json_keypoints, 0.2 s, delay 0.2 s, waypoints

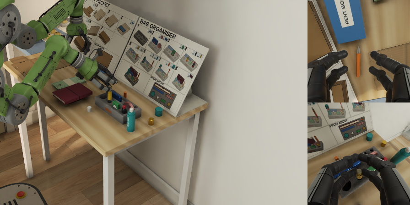R 505 -93 123, 71 -29 -64, -38 -92 0, 0, tips 18 -6 146, 18 6 145, -18 12 147, -18 -11 147. L 558 342 70, 0 -1 -100, -99 15 0, 45, tips 18 30 146, 18 -30 146, -18 -31 147, -18 30 147. Base. Camera -134 -1261 878, 50 69 -53, 83 -56 6
{"right": {"points": [419.8, -57.5, 200.0, 508.4, -83.6, 122.9, 500.8, -102.1, 122.9], "thumb": [18.4, -5.8, 145.5], "index": [18.4, 5.6, 145.3], "middle": [-18.4, 12.1, 146.9], "ring": [-18.4, -11.5, 147.0]}, "left": {"points": [558.3, 343.2, 190.1, 526.1, 347.2, 70.2, 590.0, 337.2, 70.1], "thumb": [18.4, 30.5, 146.5], "index": [18.4, -30.2, 146.4], "middle": [-18.4, -30.7, 146.6], "ring": [-18.4, 30.3, 146.8]}, "base": [0.0, 0.0, 0.000]}

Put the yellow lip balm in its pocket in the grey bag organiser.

{"right": {"points": [419.3, -58.7, 194.0, 508.4, -83.5, 116.9, 500.9, -102.1, 116.8], "thumb": [18.4, 0.9, 141.9], "index": [18.4, -4.5, 140.2], "middle": [-18.4, -3.5, 139.9], "ring": [-18.4, 4.0, 140.0]}, "left": {"points": [558.2, 343.6, 190.8, 526.0, 347.6, 70.9, 589.9, 337.5, 70.8], "thumb": [18.4, 30.7, 146.5], "index": [18.4, -30.4, 146.3], "middle": [-18.4, -30.8, 146.5], "ring": [-18.4, 31.0, 146.6]}, "base": [0.1, -0.1, 0.000]}
